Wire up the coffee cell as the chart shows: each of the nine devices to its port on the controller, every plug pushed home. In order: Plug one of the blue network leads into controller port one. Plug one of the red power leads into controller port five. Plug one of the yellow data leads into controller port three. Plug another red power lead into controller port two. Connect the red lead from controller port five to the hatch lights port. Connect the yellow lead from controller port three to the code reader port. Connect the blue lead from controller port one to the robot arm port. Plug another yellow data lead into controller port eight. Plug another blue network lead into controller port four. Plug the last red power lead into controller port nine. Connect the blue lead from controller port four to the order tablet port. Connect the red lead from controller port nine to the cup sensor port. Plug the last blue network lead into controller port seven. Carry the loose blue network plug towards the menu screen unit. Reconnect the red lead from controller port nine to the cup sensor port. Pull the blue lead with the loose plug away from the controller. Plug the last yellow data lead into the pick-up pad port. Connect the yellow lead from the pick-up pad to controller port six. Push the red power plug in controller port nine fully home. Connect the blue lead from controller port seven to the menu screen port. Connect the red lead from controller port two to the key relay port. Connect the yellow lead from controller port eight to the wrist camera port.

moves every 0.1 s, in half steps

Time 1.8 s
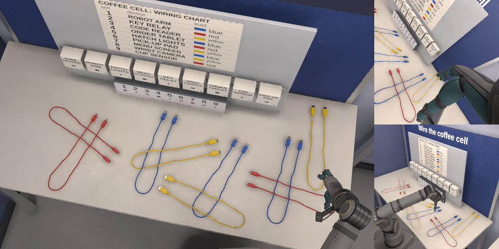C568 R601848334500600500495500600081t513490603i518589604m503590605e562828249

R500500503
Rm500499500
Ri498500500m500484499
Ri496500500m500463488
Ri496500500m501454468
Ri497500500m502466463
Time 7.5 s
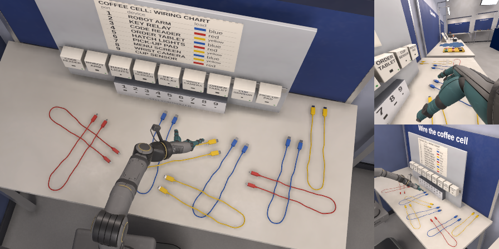C568 R497889395528564572593500464061t513489603i513589604m505536563e445822303

B507566484
B506562484
B506557485
B505552487
B505547488
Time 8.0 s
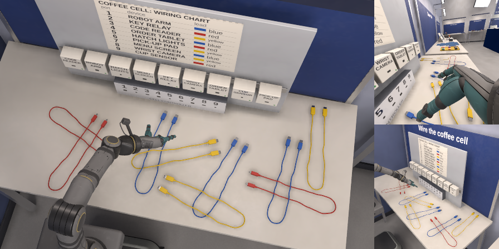C568 R473889399531564570591500459061t513489603i513589604m505536563e415822310

B504541490
R503500500 B503534491
B503527493
B502520495
B501513497
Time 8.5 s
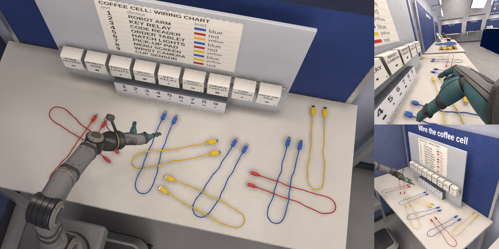C568 R462889401533564569590500457061t513489603i513589604m505536563e400822315

B500506499
hold
hold
hold
hold
R505524514t500505501i500496501
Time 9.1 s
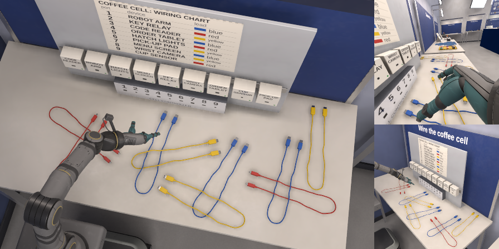C568 R461889401533564569590500457061t513489603i513589604m505536563e398822315

R512550527t500510501i500490501
R519580545t500513501i500487501
R523600555t500513500i500487500
R524610561t500512500i500488500
R524614561t500512500i500488500
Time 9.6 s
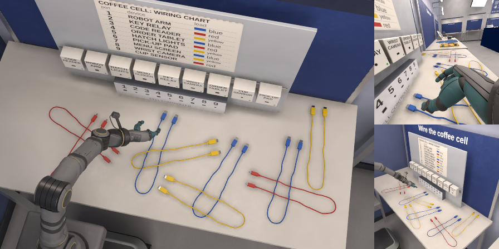C568 R465905410533564569590500456035t513507605i513571605m505536563e403829330

R521608554t500513500i500488500
R517598543t500505500i500495500m500500499
R511574531t501521495i502479495m500500498
R508552519t500501500i500497500m501500500
R504528511t500503500i500497500m500500501
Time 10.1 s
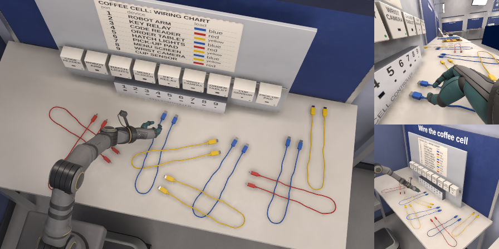C568 R468924419533564569590500457006t513525603i514551603m505536561e408841345

Rt500494502i499508502
hold
Rt500498500
hold
R503500500
hold
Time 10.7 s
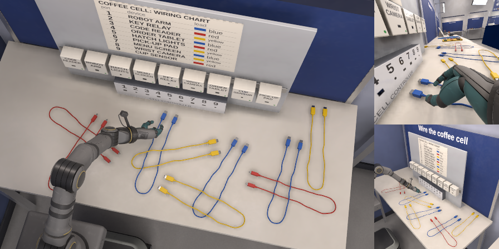C568 R468926420533564569590500457015t513520604i513559605m505536563e408842346

hold
hold
R508502516500498500500
R517506533
R525514550500496500500
R528520552
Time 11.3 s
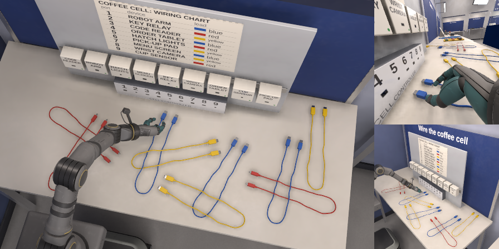C568 R471927424533564569591500458016t513520604i513559605m505536563e410846348

R523528543
R517532531
R509530517502498501500
R505522506
R502512501
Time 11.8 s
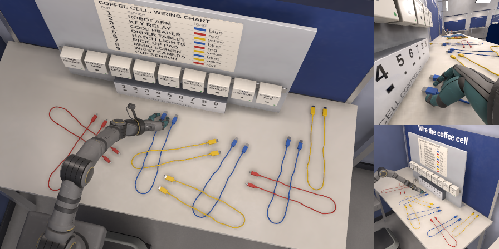C568 R474933431531564570591500459016t513520604i513559605m505536563e412854353

hold
hold
hold
Rt500504500i500495500
hold
Rt500504500i500494500
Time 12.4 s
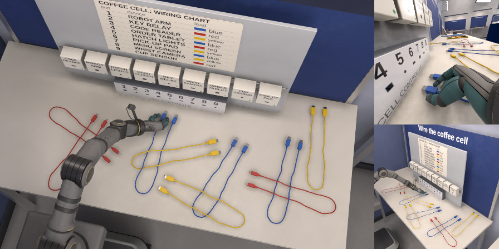C568 R474934431531564570591500459011t513522604i513556606m505536563e412854353

Rt500504500i500494500
Ri500494500
Rt499503500i500494500
Rt499500500i500497499
Rt500505498i501493497m500500499
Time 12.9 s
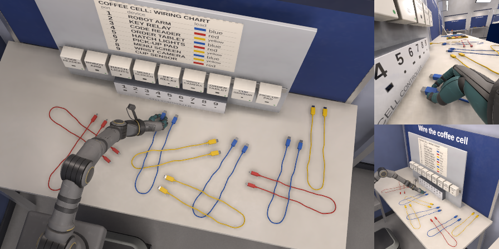C568 R474934431531564570591500459006t513525605i513550606m505536563e412854353

Rt501511497i502489496m500500497
Rt501514495i502488495
Rm500500497
Rt502514496i502488496m500500497
hold
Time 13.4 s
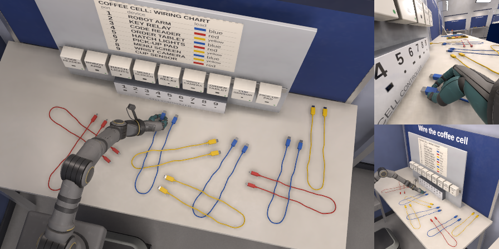C568 R474934431531564570591500459004t513526604i513548605m505537559e412854353

Rm500500497
hold
hold
R496474492t501512496i502487495m500500498
R485448486498500499500
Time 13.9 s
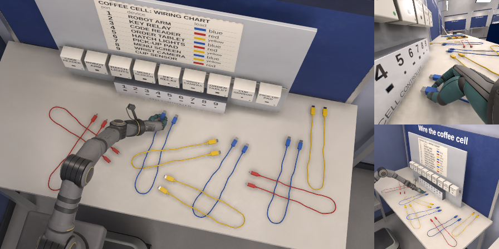C568 R473932430531564570591500459004t513527604i513549606m505537555e412853352

R457426487498496499500
R428424492498490499500m500501498
R402440503500486500500
R385458512500484500500
R377478519500482500500
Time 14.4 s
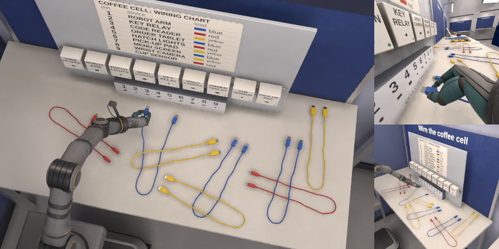C568 R456919430526564572594500467004t513526604i513549605m505538553e405841346

R375492522500482500500
R385506535500482500500
R402516548500484500500
R438522561500488500500
R470522565
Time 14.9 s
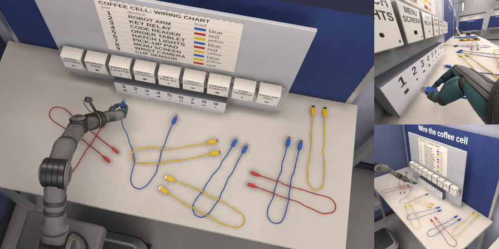C568 R434921439518564575597499478004t513526604i513549605m505538553e399842348

R493516555
R502512540
R506506522
hold
hold
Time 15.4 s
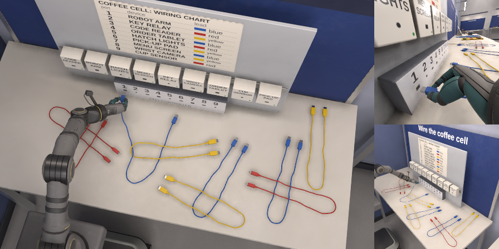C568 R434923446517564575598499478004t513526604i513549605m505538553e399848352

R502498501
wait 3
R502496504497506500500
R502494507496510502500
R501494511495510504500
R501498511496506502500
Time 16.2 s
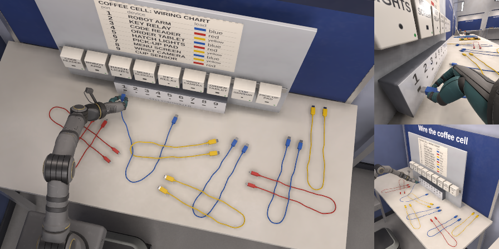C568 R435923447520566573597500474004t513526604i513549605m505538553e399850353

R503498512
R504498511
R503500512502502501500
R503500512502504504500
Rt502513496
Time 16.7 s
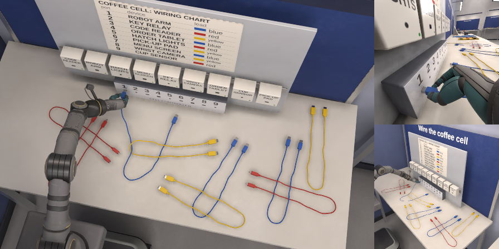C568 R435923449521566572596500472004t513527604i513549605m505538553e400852355

R502498507
hold
hold
R499500504500500500500
hold
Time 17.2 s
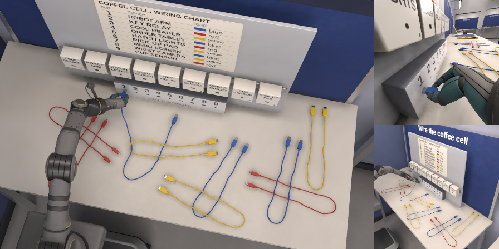C568 R435922450521566572596501471004t512527604i513549606m505538553e400852355

hold
hold
R499504504500504500500t504515495i503484493
R498506506500508500500t504516495i503483493
hold
R501502508
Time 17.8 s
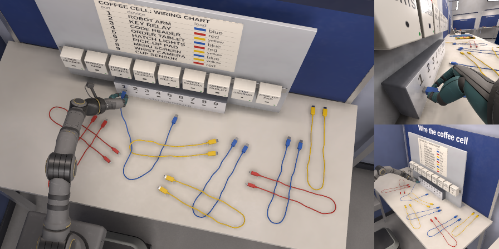C568 R435923450523566571595501468004t513527604i513549605m505538553e399854356

R501500511
R503502510
hold
hold
hold
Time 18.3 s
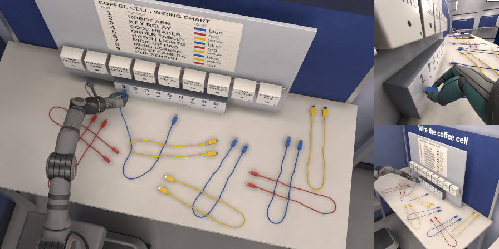C568 R435923451524566571595501468004t513527604i513549605m505538553e399855356

R500502507502498501500t505524490i505477489
R498502509502498504500t505526489i505475487
R499502512
R500502513i505474487
R501502516
R501502516
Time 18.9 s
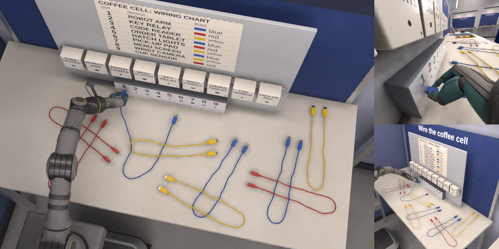C568 R435923451522566571595503468003t512528604i513549605m505538553e400855356

R501502516
hold
hold
hold
R503504512500492500500t507527487i506470483
R505504514501486498500t508528486i507469482
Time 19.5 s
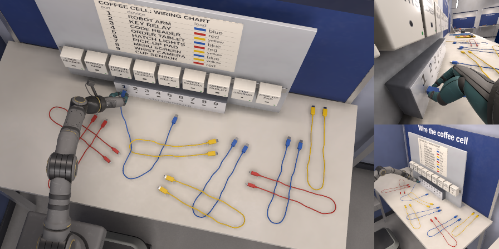C568 R435923452522566571595503468003t512529603i513550606m505538553e400856357

R506504515501486498500
R505504514t507528486
hold
R500502513
R500502513500498500500
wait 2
R500504510t506522491i505476488
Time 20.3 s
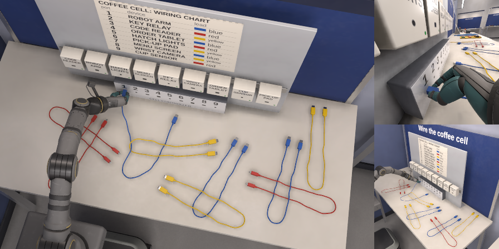C568 R435923452518566573597502474002t512529603i513549606m505538553e401855356

R500504507t502508498i501491497
R499504504t500499500i500501500
R499504502t500499500i500501500
R498502493t500498500i500501500
R496500482t500498500i500501500
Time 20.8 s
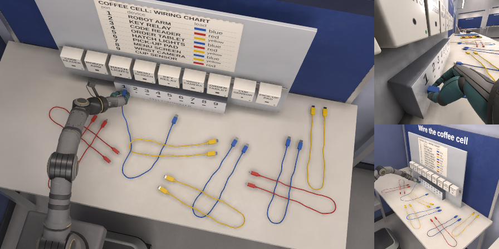C568 R435923453518566573597502475006t512527604i513552606m505538553e400854356

R497498475t500494500i500505499m500500501
R497496475t501493500i500508499m500501503
R499498479t501495500i500506499m500500504
R499498484i500502500m500499506
Rm500498506
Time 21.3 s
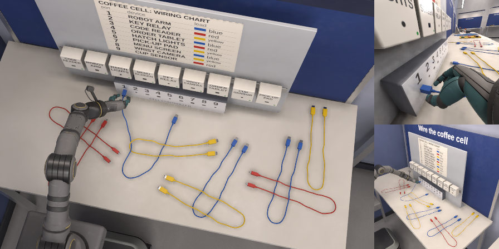C568 R434923448518566573597502475016t513520604i513560605m505538557e400850354

Rt500500501
hold
Rm500500501
hold
R500498500
hold
hold
hold
R501498498
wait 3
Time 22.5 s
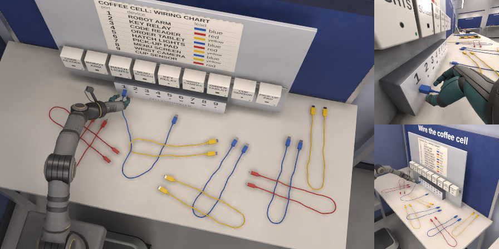C568 R434923447518566573597502475015t513520605i513559605m505536562e400850353

R494482478
R484464455500502500500
R464458425500508500500
R444464406500514500500
R425480397500520500500
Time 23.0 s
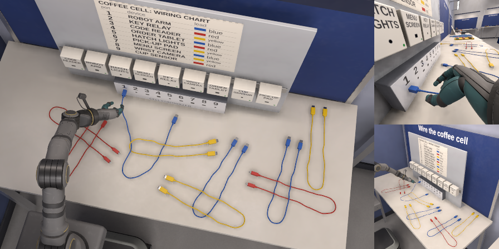C568 R428917435521566572595502470015t513520605i513559605m505536562e397841347

R414494396500524497500
R411504396500528497500
R413512400500528497500
R421526412500526497500
R437542431500522497500
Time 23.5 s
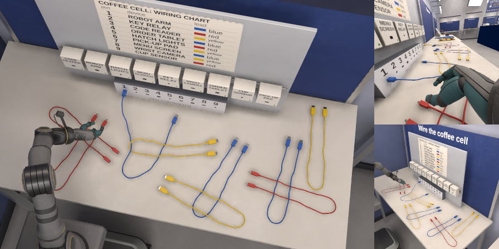C568 R410919414535565568588501453015t513520605i513559605m505536562e389835341

R462548461
R484544485
R498528499
hold
hold
